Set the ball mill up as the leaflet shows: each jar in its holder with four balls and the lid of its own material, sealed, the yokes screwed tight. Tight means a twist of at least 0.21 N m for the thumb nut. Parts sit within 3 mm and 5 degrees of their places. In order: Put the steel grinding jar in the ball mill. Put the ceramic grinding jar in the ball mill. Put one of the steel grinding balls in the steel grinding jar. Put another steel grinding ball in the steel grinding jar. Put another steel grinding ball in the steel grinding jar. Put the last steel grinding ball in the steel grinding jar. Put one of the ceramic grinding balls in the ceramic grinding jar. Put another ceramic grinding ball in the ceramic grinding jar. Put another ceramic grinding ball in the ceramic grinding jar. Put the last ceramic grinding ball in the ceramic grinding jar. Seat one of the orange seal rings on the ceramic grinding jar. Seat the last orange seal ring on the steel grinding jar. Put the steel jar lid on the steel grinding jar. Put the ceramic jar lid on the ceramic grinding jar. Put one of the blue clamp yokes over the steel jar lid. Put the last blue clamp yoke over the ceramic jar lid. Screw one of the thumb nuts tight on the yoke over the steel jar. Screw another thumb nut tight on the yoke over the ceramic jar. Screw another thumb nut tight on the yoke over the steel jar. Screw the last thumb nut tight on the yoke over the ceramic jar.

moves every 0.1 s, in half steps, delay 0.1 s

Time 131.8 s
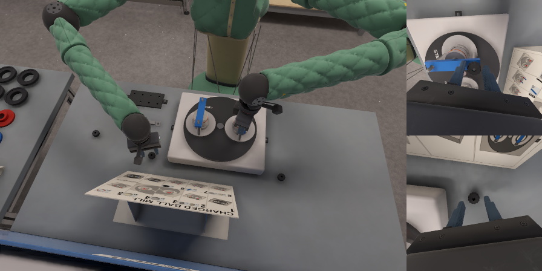C564 R448717338500600500402500482044e375640441 L536683348501600500458500409039e656611384

hold
hold
hold
L499496502499508502500
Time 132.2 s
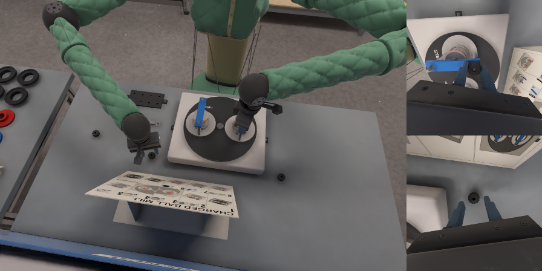C564 R448717339500600500402500482044e375640441 L536683348501600500458501409028e656611384

L499496502499546502500
L499496502500586500500e490514490
L499496502500604500500
L499496502500610500500e489514491
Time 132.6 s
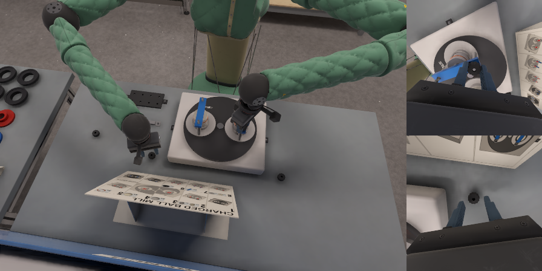C564 R448717338500600500402500482044e375640441 L536683348501600500424501435028e656612384

L499496502500612500500
L499496502500610500500e489514491
L499496502500608500500
L499496502500608500500e489514491
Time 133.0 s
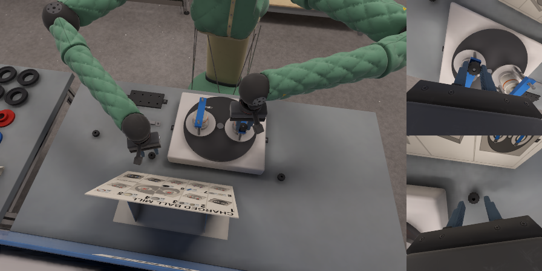C564 R448717338500600500402500482044e375640441 L536683348500600500401500513028e657614384

L499496502501610498500
L499496502501610498500e489512491
L499496502500610500500
L499496502500610500500e492512491
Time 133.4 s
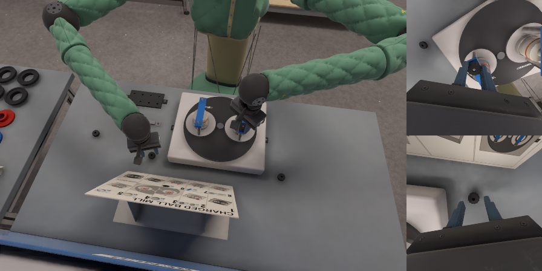C564 R448717339500600500402500482044e375640441 L536683348501600500442500582027e657617384

L499496502500610500500
L499496502500608500500e491512493
L499496502500610500500
L499496502500608500500e491512493
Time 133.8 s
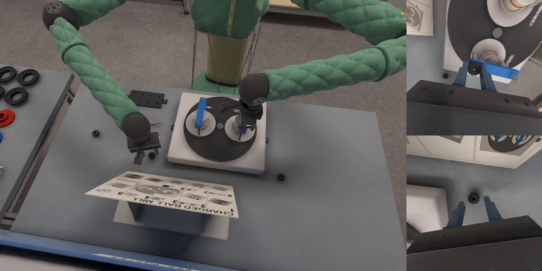C564 R448717339500600500402500482044e375640441 L536683348501600500521500598027e657619383

L499496502500612500500
L499496502500610500500e489510491
L499496502500610500500
L499496502501610498500e489510491
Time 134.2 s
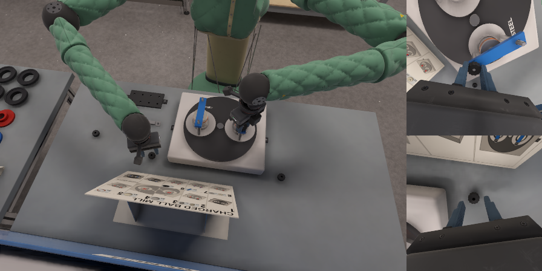C564 R448717339500600500402500482044e375640441 L536683348500600500586500551027e657620383

L499496502501610498500
L499496502500608500500e488510493
L499496502500610500500
L499496502501612498500e489510491
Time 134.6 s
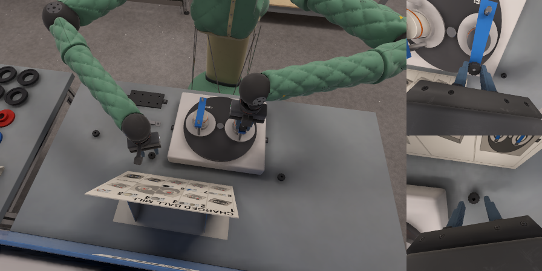C564 R448717339500600500402500482044e375640441 L536683348500600500596500471027e658622383

L499496502501608498500
L499496502500602500500
L499496502500564500500e489506494
L499496502500524500500
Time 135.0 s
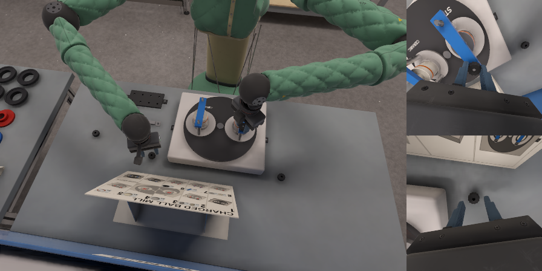C564 R448717339500600500402500482044e375640441 L536683348500600500549500413027e658624383

hold
hold
L499494502500500500512
hold
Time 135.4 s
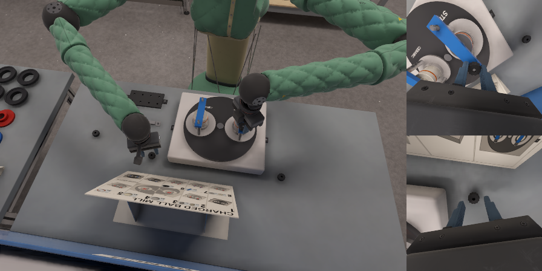C564 R448717339500600500402500482044e375640441 L536683348500600500545500411027e658623383

hold
L498496503
L498498503500492500500
L498498503500454500500
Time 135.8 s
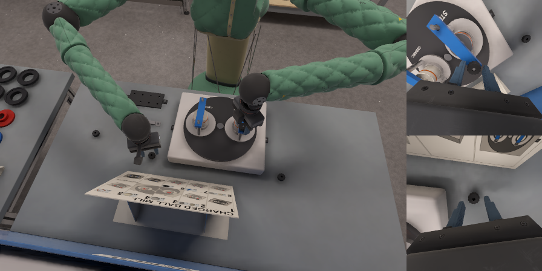C564 R448717338500600500402500482044e375640441 L536683348500600500546500411039e658623383

L498496503500412500500e488500493
L499496504500394500500
L500496503500390500500e489496494
L500498503500390500500
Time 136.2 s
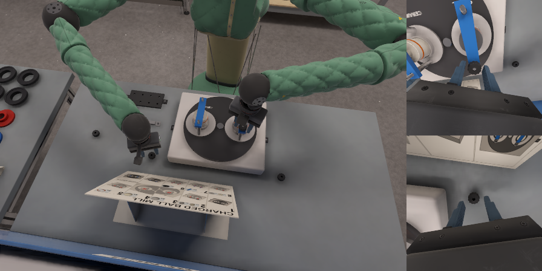C564 R448717339500600500402500482044e375640441 L536683348500600500590500456039e657623383

L499496502498392499500e488496493
L498498503498390499500
L498496503498392499500e488496493
L500498503500392500500
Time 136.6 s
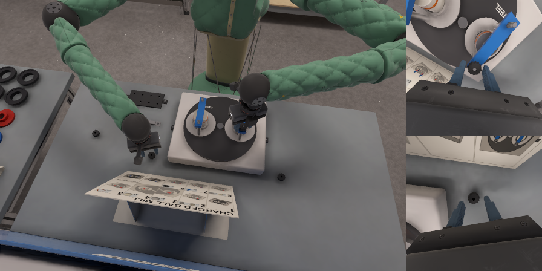C564 R448717339500600500402500482044e375640441 L536683348500600500593500536039e657621383

L499496502500392500500e489496494
L499496502500390500500
L498494503498392499500e488494493
L499498504498390499500
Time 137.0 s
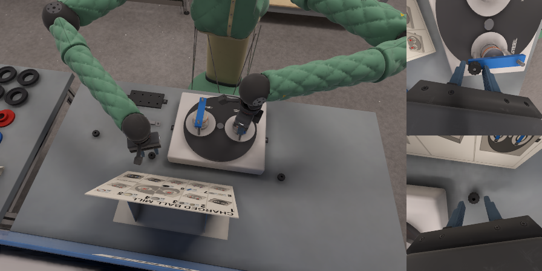C564 R448717339500600500402500482044e375640441 L536683348500600500538500593039e657619383

L498498503500390500500e489496494
L500498503500392500500
L499494502498390499500e488494496
L499494502498390499500
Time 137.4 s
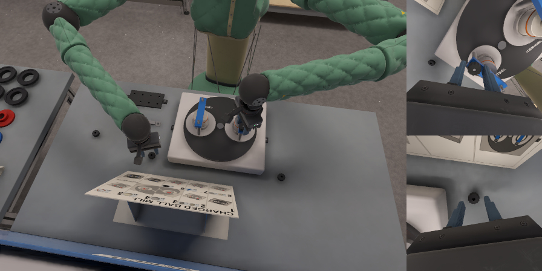C564 R448717338500600500402500482044e375640441 L536683348501600500457500590039e657618384

L499496504500392500500e489496494
L498496503499392502500
L499498502499394502500e488494493
L500498503500392500500
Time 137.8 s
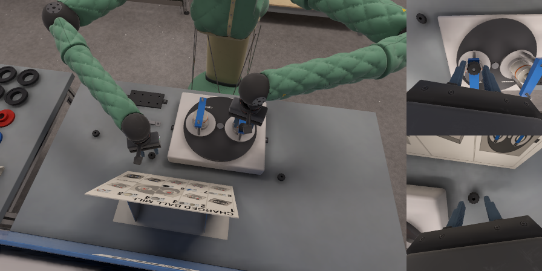C564 R448717339500600500402500482044e375640441 L536683348500600500405500530039e657616384

L500496503500392500500e487494495
L498498503498390499500
L498496503498390499500e485494493
L498496503500392500500
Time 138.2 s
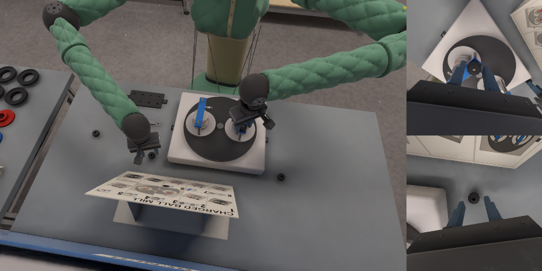C564 R448717338500600500402500482044e375640441 L536683348501600500413501451039e656613384

L500496503500398500500e489494494
L500496503500438500500
L498496503500476500500
hold
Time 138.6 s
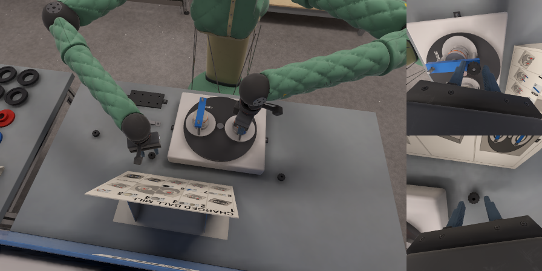C564 R448717339500600500402500482044e375640441 L536683348501600501455501411039e656611384

hold
L499496502498502499461
hold
L499496504
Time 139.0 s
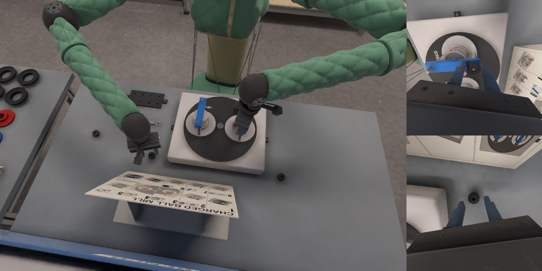C564 R448717338500600500402500482044e375640441 L536683348501600500455501411039e656611384

hold
L499496502500508500500
L499496502499546502500
L499496502500586503500e492514494
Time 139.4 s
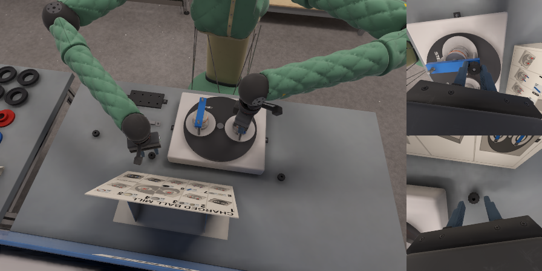C564 R448717338500600500402500482044e375640441 L536683348501600500450501414028e656611384

L499496502502606501500
L498496503500608500500e490516490
L498496503500610500500
L498496503500608500500e489514491
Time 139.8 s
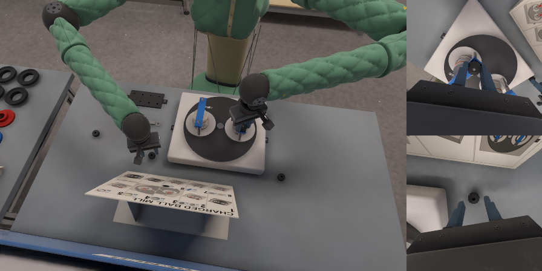C564 R448717338500600500402500482044e375640441 L536683348501600500403501474028e656614384

L499496502500610500500
L499496502500608500500e491514493
L499496502500610500500
L499496502500608500500e489512491
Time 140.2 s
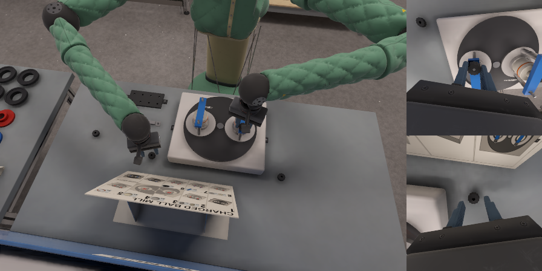C564 R448717339500600500402500482044e375640441 L536683348501600500415501553028e657616384

L499496502502610501500
L499496502502610501500e489512491
L499496502500610500500
L499496502500610500500e489512491
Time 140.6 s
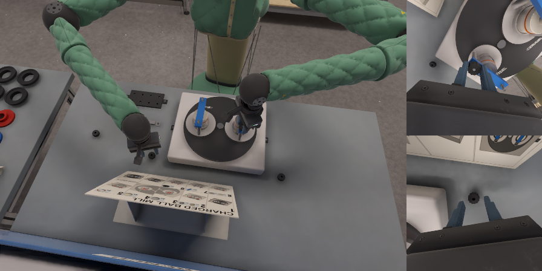C564 R448717339500600500402500482044e375640441 L536683348500600500482500598028e657618384

L499496502500610500500
L499496502500608500500e489512491
L499496502500608500500
L499496502500608500500e489510491
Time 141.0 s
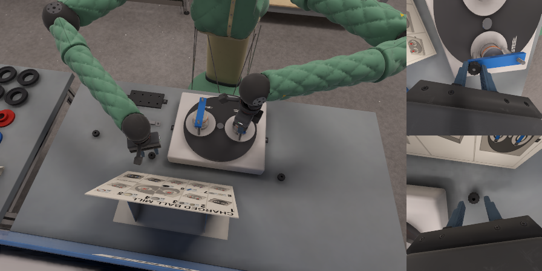C564 R448717338500600500402500482044e375640441 L536683348500600500560500580028e657620383

L499496502500608500500
L499496502500608500500e488510493
L499496502500610500500
L499496502500608500500e489512491
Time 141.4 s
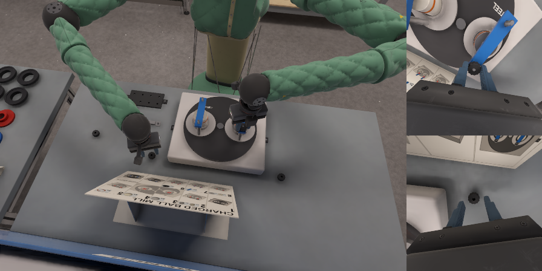C564 R448717339500600500402500482044e375640441 L536683348500600501599500511028e657621383

L499496502500608500500
L499496502500610500500e491508493
L499496502500610500500
L499496502500600500500
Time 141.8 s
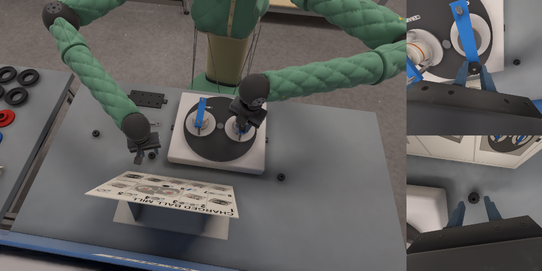C564 R448717339500600500402500482044e375640441 L536683348501600500575500434027e657623383

L499496502500562500500e491506493
hold
hold
L499496502500500500500
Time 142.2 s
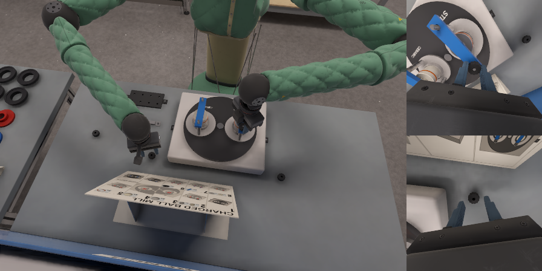C564 R448717339500600500402500482044e375640441 L536683348501600500545500411027e657623383

hold
L499496502500500500512
hold
hold
hold
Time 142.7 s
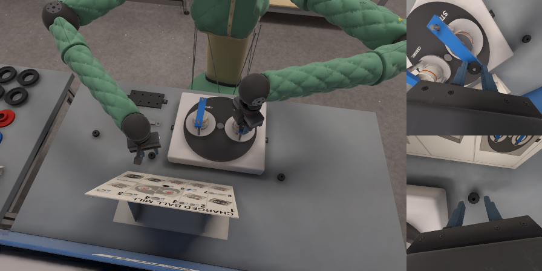C564 R448717339500600500402500482044e375640441 L536683348501600500545500411039e657623383

L499496504500492500500
L499496504500454500500
L498496503500414500500e489500494
L498496503498396499500
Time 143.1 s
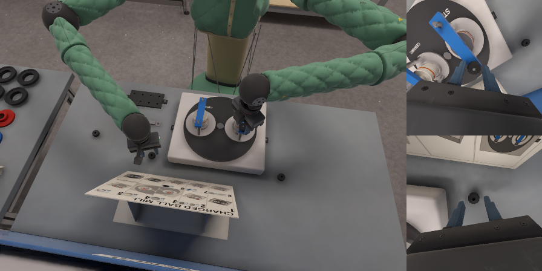C564 R448717339500600500402500482044e375640441 L536683348501600500557500418039e657624383

L499496502498392499500e489496494
L499496502497390500500
L500496503500390500500e491496495
L499498504500392500500
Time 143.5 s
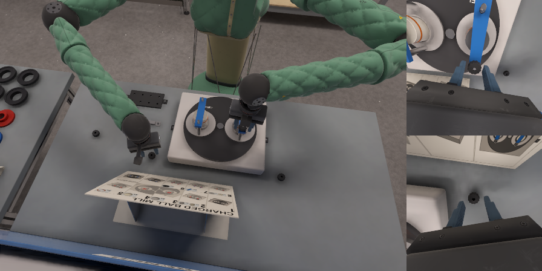C564 R448717338500600500402500482044e375640441 L536683348500600500599500484039e657622383

L499496502498392499500e488496493
L499496502498392499500
L498496503500390500500e489496494
L499498504500390500500
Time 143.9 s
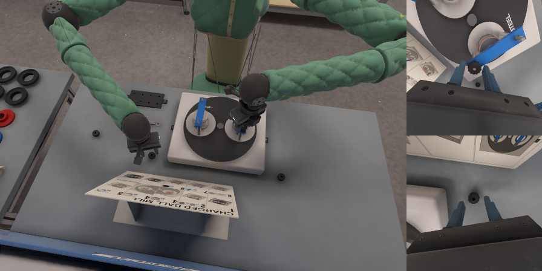C564 R448717338500600500402500482044e375640441 L536683348501600500579500561039e657620383

L499496502498394499500e489496494
L500498503498392499500
L499496504500392500500e489496494
L498496503500390500500
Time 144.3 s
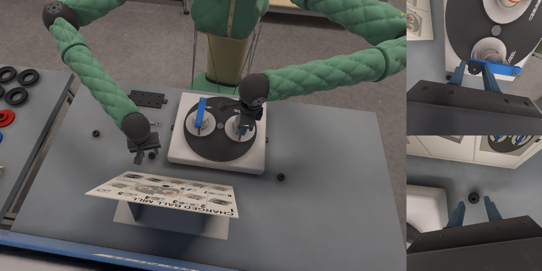C564 R448717339500600500402500482044e375640441 L536683348501600500510500600039e657619383

L499496502500390500500e488494493
L499498502498390499500
L499496502498390499500e488494496
L499498504500394500500
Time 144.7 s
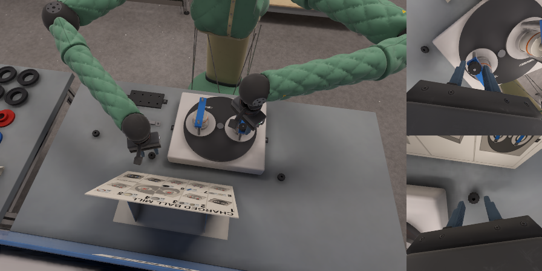C564 R448717338500600500402500482044e375640441 L536683348501600500433500574039e657617383

L498494503499392502500e489496494
L498494503497392500500
L499498504498394499500e488494493
L500500503500390500500
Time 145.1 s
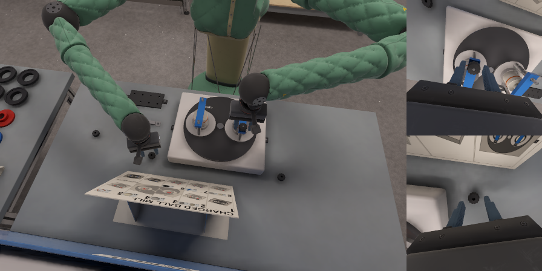C564 R448717338500600500402500482044e375640441 L536683348500600500400500503039e657614384

L499496502500390500500e488494496
L499496502500392500500
L498494503500398500500e487492495
L498496503500436500500
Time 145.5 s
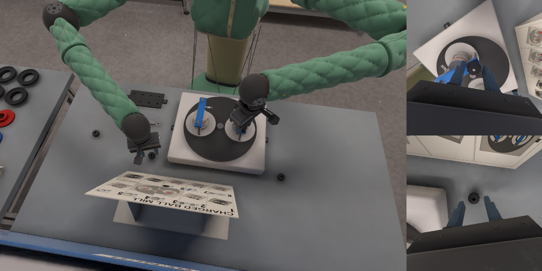C564 R448717339500600500402500482044e375641441 L536683348501600500429501429039e656613384

hold
hold
hold
L500496503498500499461
hold
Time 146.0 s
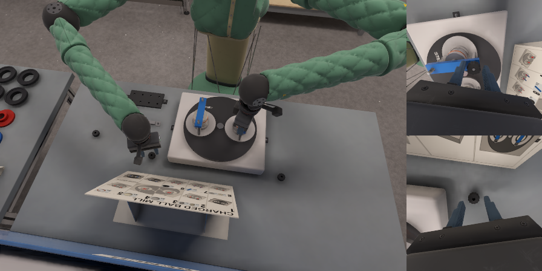C564 R448717338500600500402500482044e375640441 L536683348500600501452501412039e656611384

hold
hold
L498496503499524502500
L498496503500568500500
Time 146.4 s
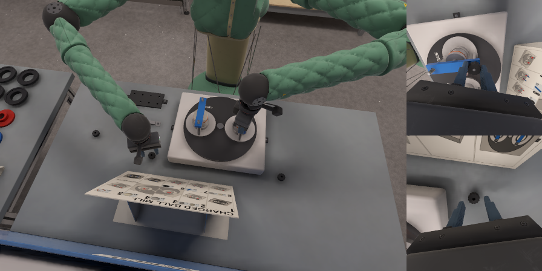C564 R448717339500600500402500482044e375640441 L536683348501600500452501412028e656611384

L498496503500598500500e490514490
L498496503502608501500
L498496503502608501500e489514491
L498496503500608500500
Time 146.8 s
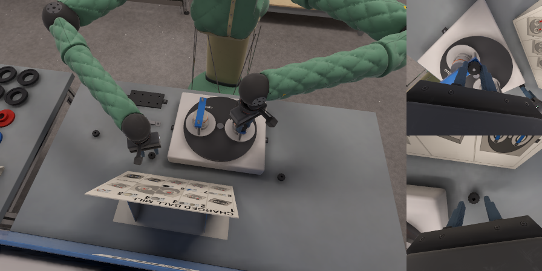C564 R448717338500600500402500482044e375640441 L536683348501600500409500458028e657614384

L498496503500606500500e489514491
L498496503500610500500
L498496503500608500500e490514490
L499496504501608498500
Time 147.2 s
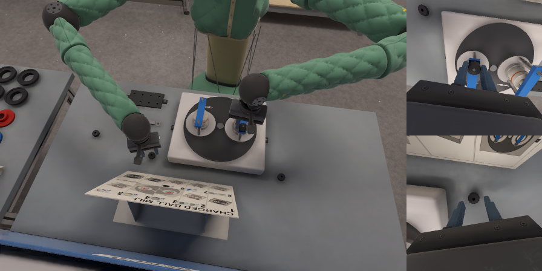C564 R448717338500600500402500482044e375640441 L536683348500600500407500537028e657616384

L500496503501610498500e489512491
L500496503501610498500
L500496503503606500500e491514493
L499496502502606501500
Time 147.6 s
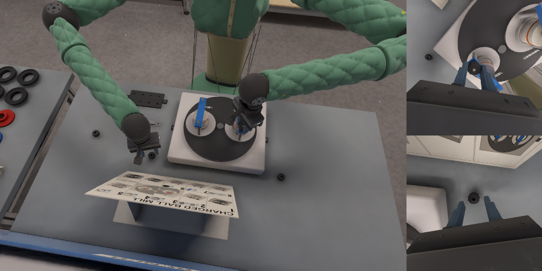C564 R448717339500600500402500482044e375640441 L536683348501600500465501594028e657618384

L499496502500608500500e489512491
L499496502500608500500
L499496502500608500500e489510491
L499496502500610500500
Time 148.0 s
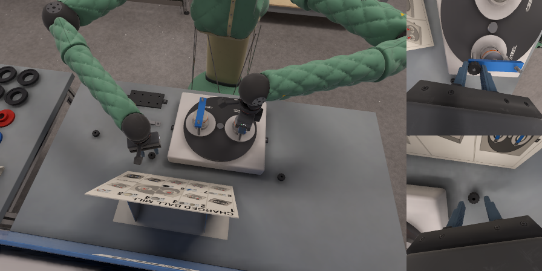C564 R448717339500600500402500482044e375640441 L536683348500600500542500591028e657620383

L499496502501606498500e488510493
L500494500501608498500
L499494502500608500500e489512491
L499494502500606500500
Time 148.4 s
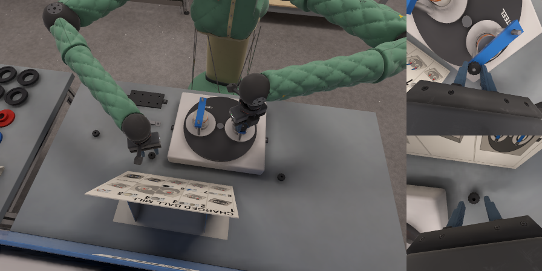C564 R448718339500600500402500482044e375641441 L536683348500600500595500530028e657622383

L499494502500606500500e489508491
L497494500500608500500
L497494500500608500500e491510493
L497494500499606502500
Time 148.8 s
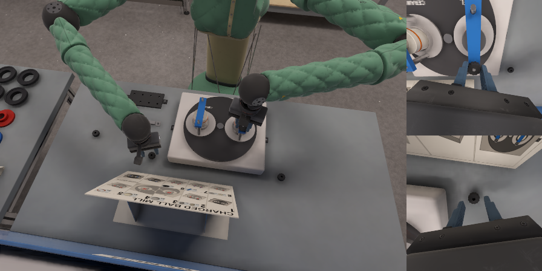C564 R448717339500600500402500482044e375640441 L536683348501600500587499451028e657623383

L497494500499584502500
L497494500500542500500
hold
hold
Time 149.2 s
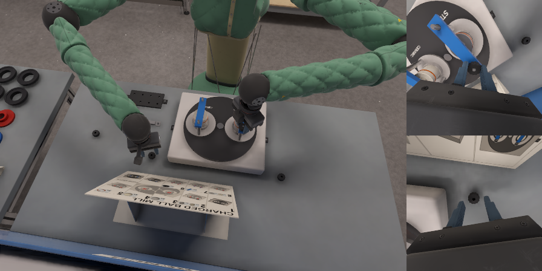C564 R448717339500600500402500482044e375640441 L536684348501600500546500411028e657624383

L499496502500500500500
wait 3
L498496503500498500511
hold
hold
L498496503500500500500
hold
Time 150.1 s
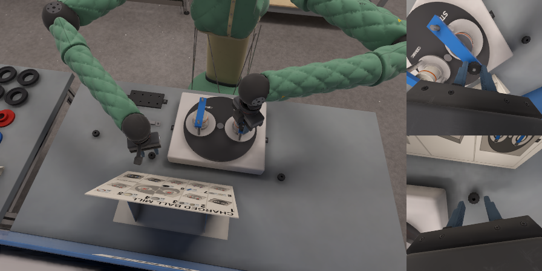C564 R448717338500600500402500482044e375640441 L536684348501600500546499411028e657624383

hold
hold
L500498503
R500498503 L500498503500496500500
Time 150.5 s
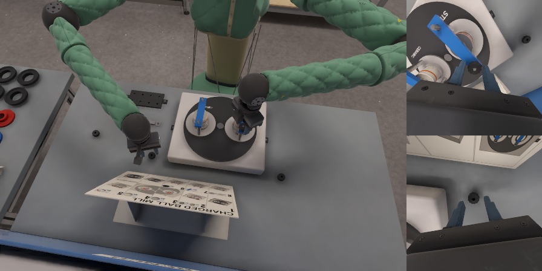C564 R448717339500600500402500482044e375640441 L536683348501600500546500411039e657624383

R500512503 L499496502499462502500
R502530504 L497494500499420502500e489500494
R500536503 L499496502500398500500
R499530502 L498496503500396500500e488498493
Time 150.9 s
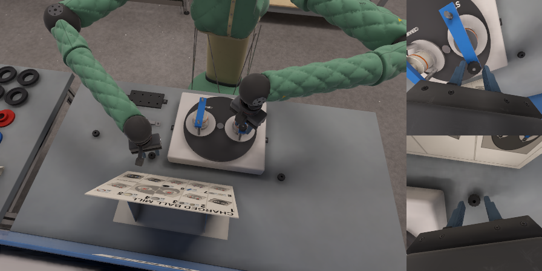C564 R448722339500600500402500482044e375642441 L536683348500600500576500435039e658624383

R499520504 L498496503500392500500
L498496503498392499500e489498494
L499498504498394499500
L500496503498394499500e489496494
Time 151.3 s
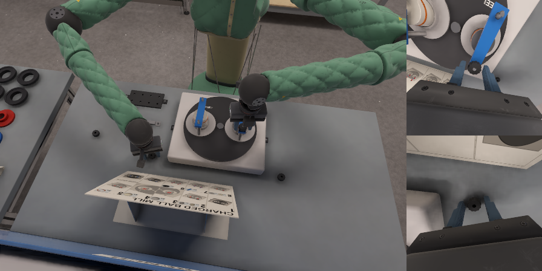C564 R448726339500600500402500482044e375644440 L536684348501600500599499511039e657623383

L499494502500394500500
L499496502500392500500e489496494
L500498503500392500500
L499496502498392499500e489498494
